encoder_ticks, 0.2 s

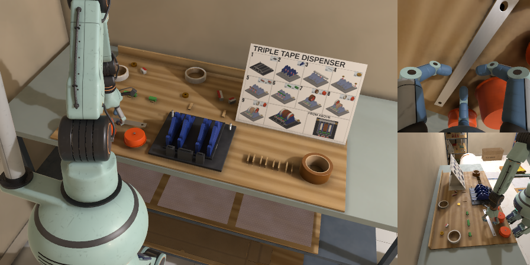R joints -23 32 123 -10 18 -154, 348 161 23, 0 0 -100, -99 -12 0, 48, tips 0 -32 133, 28 16 133, -28 16 133. Torso joints 280. Base. Camera -612 -478 1035, 69 21 -69, 32 -95 3
1784,2413,3452,1933,2250,292,48,0,-32,133,28,16,133,-28,16,133,280,0,0,2048

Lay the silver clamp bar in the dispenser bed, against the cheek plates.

1784,2425,3449,1928,2241,298,49,0,-32,134,28,16,133,-27,16,133,280,0,0,2048
